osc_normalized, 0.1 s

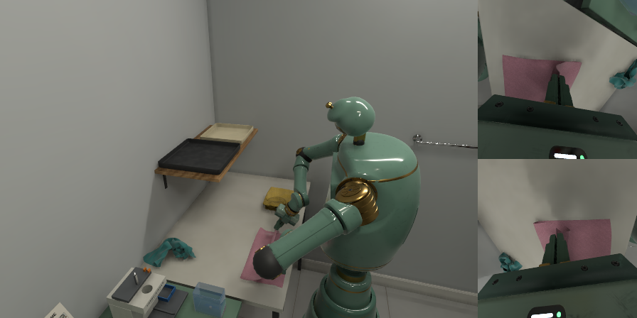R 354 -136 54, 50 0 -87, -87 -3 -50, 2. L 349 155 53, 50 0 -87, 87 3 50, 2. Base. Camera 144 1048 1010, 29 -85 -43, -95 -30 -3

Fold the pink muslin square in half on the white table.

[-0.040, -0.005, -0.026, -0.001, -0.005, 0.000, 0.91, -0.040, -0.003, -0.020, 0.000, 0.000, 0.000, 0.94, 0.000, 0.000, 0.000]
